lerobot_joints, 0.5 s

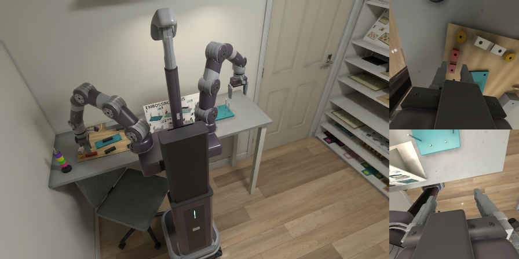R joints 59 11 -1 117 0 53 -59, 230 -470 274, 0 0 -100, 0 -100 0, 94. L joints 50 39 20 91 -1 30 39, 330 512 62, 0 0 -100, 100 -3 0, 36. Torso joints 846. Base. Camera -912 182 1094, 73 -22 -65, -33 -94 -5
{"right_j1.pos": 58.9, "right_j2.pos": 11.1, "right_j3.pos": -1.0, "right_j4.pos": 117.3, "right_j5.pos": 0.0, "right_j6.pos": 52.5, "right_j7.pos": -58.9, "right_grip.pos": 100, "left_j1.pos": 50.0, "left_j2.pos": 39.4, "left_j3.pos": 19.9, "left_j4.pos": 90.7, "left_j5.pos": -0.6, "left_j6.pos": 30.0, "left_j7.pos": 38.6, "left_grip.pos": 38, "t1.pos": 846.1, "forward.pos": 0.0, "left.pos": 0.0, "turn_left.pos": 0.0}

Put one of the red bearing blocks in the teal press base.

{"right_j1.pos": 58.9, "right_j2.pos": 11.1, "right_j3.pos": -1.0, "right_j4.pos": 117.3, "right_j5.pos": 0.0, "right_j6.pos": 52.5, "right_j7.pos": -58.9, "right_grip.pos": 100, "left_j1.pos": 50.2, "left_j2.pos": 40.5, "left_j3.pos": 20.6, "left_j4.pos": 90.3, "left_j5.pos": 0.2, "left_j6.pos": 28.4, "left_j7.pos": 37.2, "left_grip.pos": 38, "t1.pos": 846.1, "forward.pos": -0.1, "left.pos": -0.1, "turn_left.pos": 0.0}
